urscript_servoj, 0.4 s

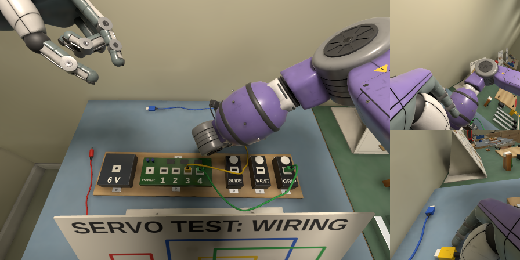R joints 102 13 -134 101 -131 100 42, 465 -161 834, 68 -12 -72, -17 -99 0, 14, tips 16 26 124, 15 68 126, 6 44 74, -10 40 66. L joints 91 79 -55 127 139 -57 19, 315 114 1199, -53 -63 -57, -77 64 0, 11, tips 15 -28 125, 16 -65 126, 6 -44 74, -10 -40 66. Torso joints 468. Base. Head 0 59. Camera 136 0 1340, 52 0 -86, 0 -100 0
servoj([1.7845, 0.2198, -2.3439, 1.7648, -2.2808, 1.7489, 0.7290]) # right
rq_move(217) # right
set_thumb([0.016, 0.026, 0.124]) # right
set_index([0.015, 0.068, 0.126]) # right
set_middle([0.006, 0.044, 0.074]) # right
set_ring([-0.010, 0.040, 0.066]) # right
servoj([1.5949, 1.3864, -0.9582, 2.2203, 2.4324, -0.9902, 0.3395]) # left
rq_move(225) # left
set_thumb([0.015, -0.028, 0.125]) # left
set_index([0.016, -0.065, 0.126]) # left
set_middle([0.006, -0.044, 0.074]) # left
set_ring([-0.010, -0.040, 0.066]) # left
set_torso([0.468])
set_base([0.000, 0.000, 0.0000])
set_head([0.0007, 1.0280])

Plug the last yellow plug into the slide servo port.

servoj([1.7817, 0.2192, -2.3453, 1.7600, -2.2825, 1.7440, 0.7266]) # right
rq_move(234) # right
set_thumb([0.015, 0.030, 0.124]) # right
set_index([0.015, 0.062, 0.126]) # right
set_middle([0.006, 0.043, 0.074]) # right
set_ring([-0.010, 0.040, 0.065]) # right
servoj([1.5956, 1.3848, -0.9581, 2.2193, 2.4318, -0.9907, 0.3405]) # left
rq_move(226) # left
set_index([0.016, -0.064, 0.125]) # left
